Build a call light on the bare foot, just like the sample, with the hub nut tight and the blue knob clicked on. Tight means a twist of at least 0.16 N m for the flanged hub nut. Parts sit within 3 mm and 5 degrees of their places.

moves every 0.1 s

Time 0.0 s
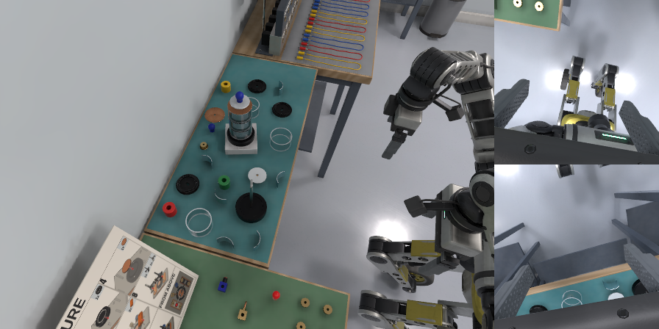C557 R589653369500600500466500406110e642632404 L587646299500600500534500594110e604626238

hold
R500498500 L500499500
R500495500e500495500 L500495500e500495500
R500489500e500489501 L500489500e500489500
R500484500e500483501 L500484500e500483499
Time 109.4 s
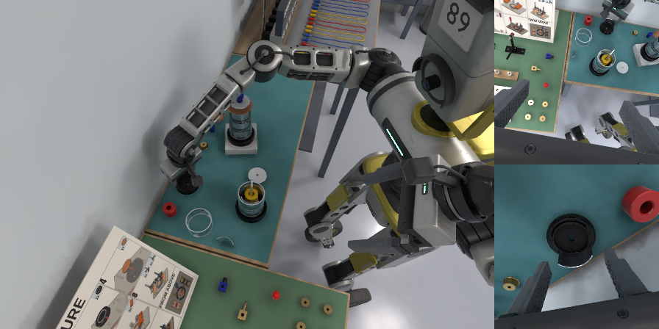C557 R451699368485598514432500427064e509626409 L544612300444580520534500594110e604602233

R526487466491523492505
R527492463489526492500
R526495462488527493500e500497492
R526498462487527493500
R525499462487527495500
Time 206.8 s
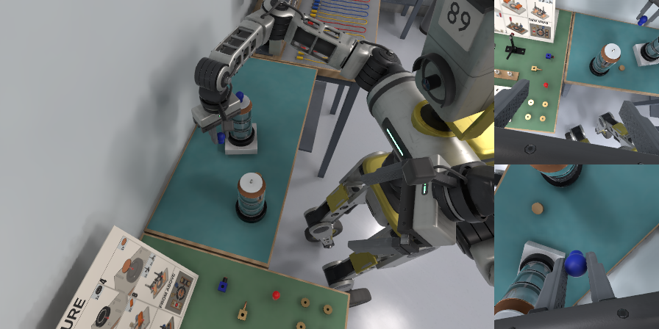C557 R482664375500600500419500441024e517617438 L544612300444581520534500594110e604602233

R530497460
R531500461
R529503464
R523506473e496496483
R517507483
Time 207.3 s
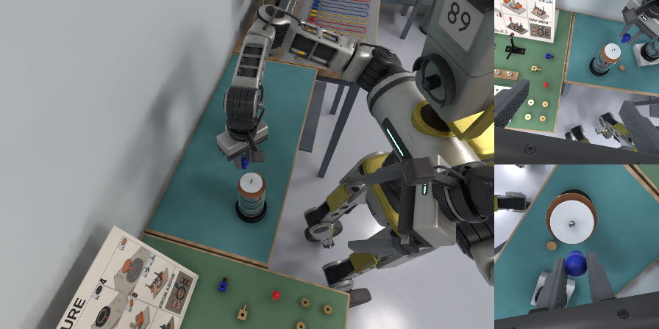C557 R498665356500600500419500441024e513614427 L544612300444581520534500594110e604602233

R509504492
hold
hold
R502501493
R504502486
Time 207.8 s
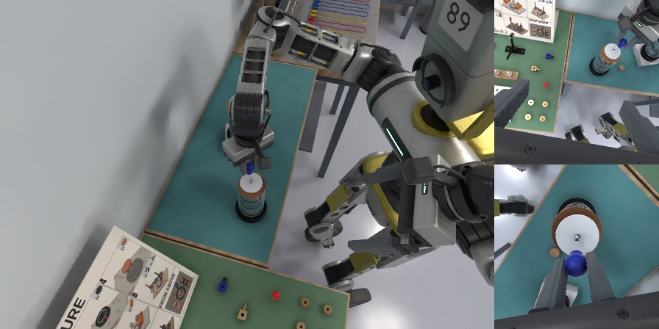C557 R501666353500600499419500441024e513614424 L544612300444581520534500594110e604602233

R504505487
R503508493
R501509498
R501508500
R500505500
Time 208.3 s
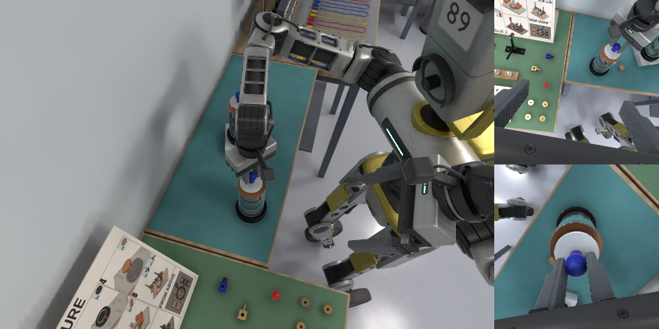C557 R502669349500600499419500441024e512615421 L544612300444581520534500594110e604602233

hold
hold
hold
R500499499
R500493498
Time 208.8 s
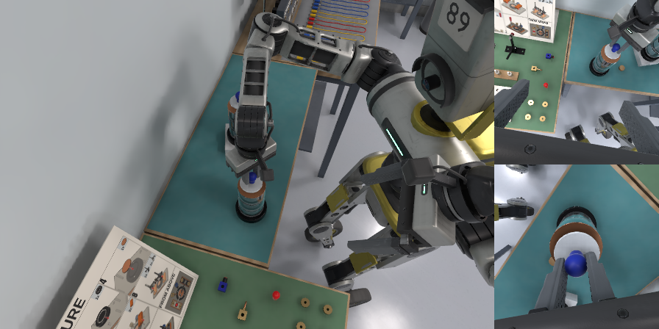C557 R502670349500600500419500441024e512616421 L544612300444581520534500594110e604602233

R500497497
R500503498
R500505500
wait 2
R500501500
R500498501
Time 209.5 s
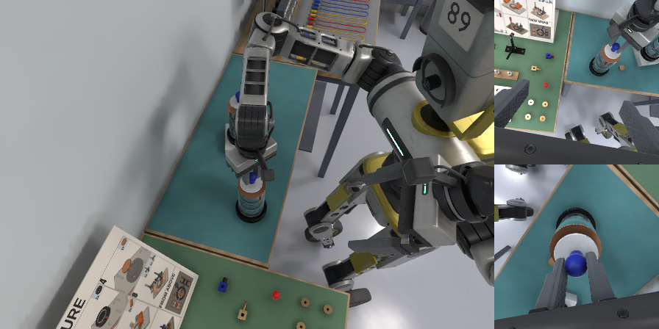C557 R502669348500600499419500441024e511615420 L544612300444580520534500594110e604602233

R502498502
R503500502
R502503502
R500505501
R499504501
hold
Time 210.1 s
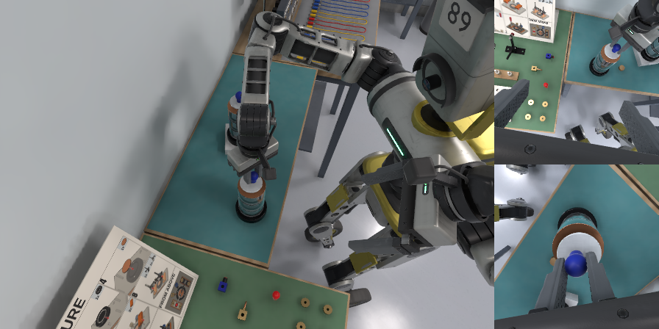C557 R503669349500600499419499441024e512615421 L544612300444580520534500594110e604602233

hold
R499500501
R499497501
R498497501
R497500501
R497504500
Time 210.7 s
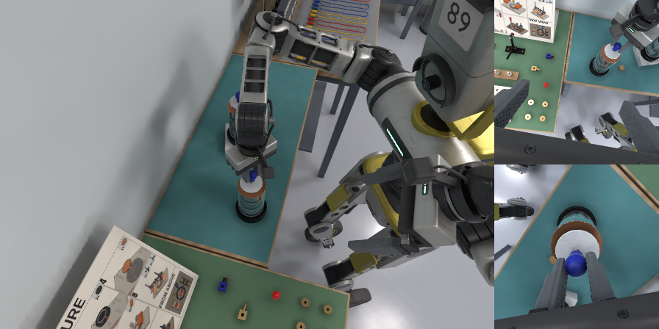C557 R502669350500600499419500441024e512615421 L544612300444580520534500594110e604602233

R499506500
R500504500
hold
hold
hold
R500503500
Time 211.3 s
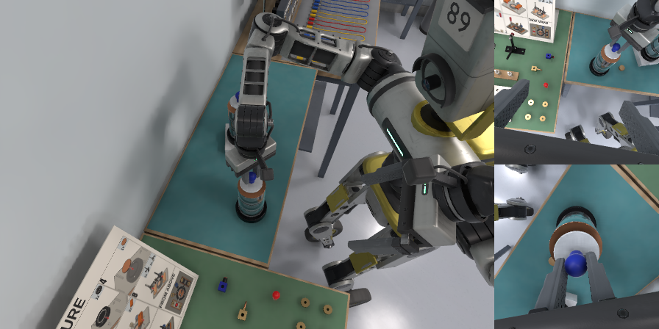C557 R502670349500600499419500441024e511616421 L544612300444580520534500594110e604602233

R500506500
R500507500
R500507500
R500508500
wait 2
R499505500
R499503500
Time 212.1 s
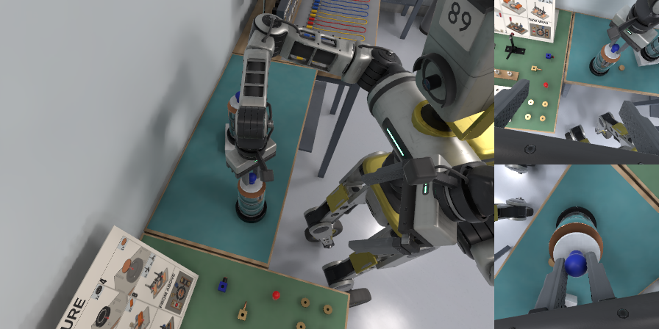C557 R502671349500600499419500441024e511617421 L544612300444580520534500594110e604602233

R500501500
R499499500
hold
hold
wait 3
R500499500500500500515
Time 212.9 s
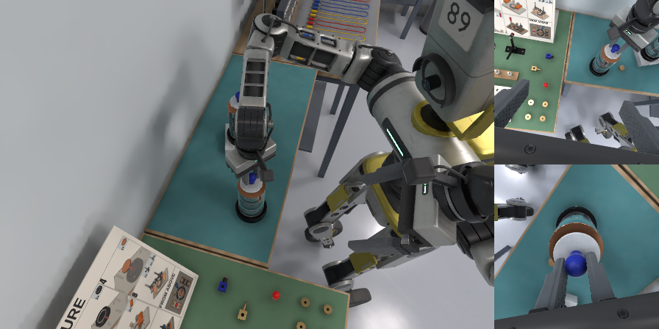C557 R502671349500600499419500441024e511617421 L544612300444580520534500594110e604602233

R499499500500500500514
hold
hold
R501500500
hold
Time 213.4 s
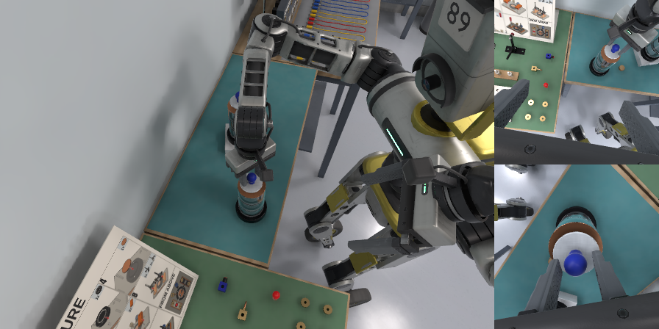C557 R502671349500600499419500441038e511617421 L544612300444580520534500594110e604602233

hold
hold
R500490500
R501479501
R505472504
R511472507500500500518e506484508
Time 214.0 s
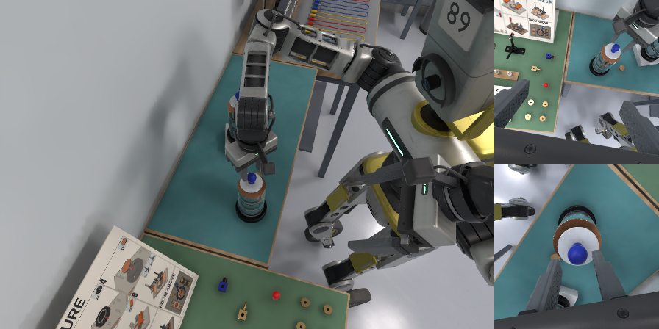C557 R503663350500600499419500441038e512613422 L544612300444580520534500594110e604602233

R523480515e508486516
R535490523500500500518
R540497527
R539500526
R532502522
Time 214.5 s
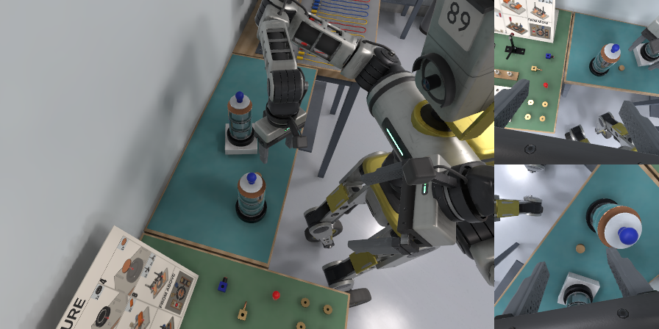C557 R520658362500600499419499441070e517609434 L544612300444580520534500594110e604602233

R524503516
R513502509
hold
hold
hold
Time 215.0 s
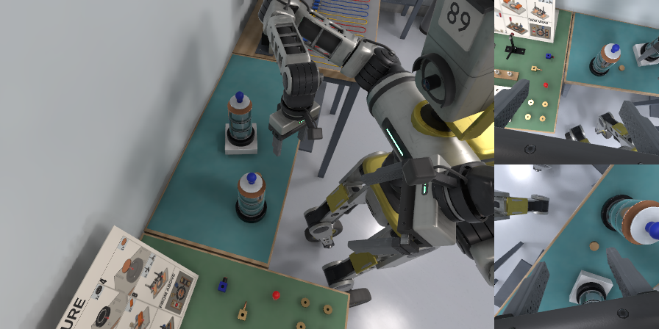C557 R526658366500600499419499441070e519610439 L544612300444580520534500594110e604602233

hold
hold
hold
hold
hold
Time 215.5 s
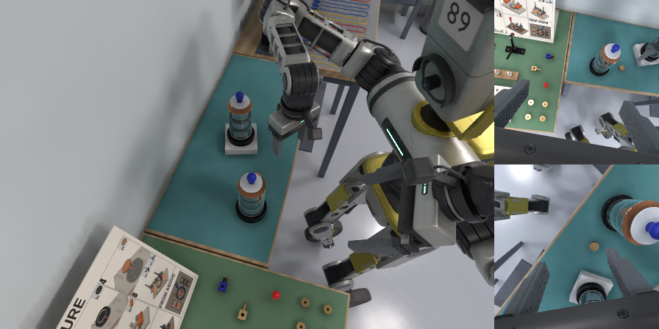C557 R526658366500600499419500441070e519610438 L544612300444580520534500594110e604602233

hold
hold
hold
hold
hold
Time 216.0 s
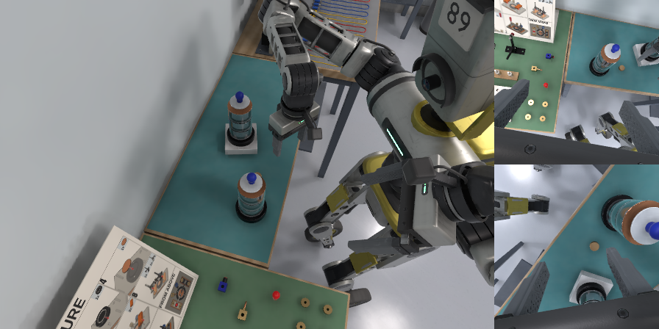C557 R526658366500600499419500441070e519610438 L544612300444580520534500594110e604602233

done
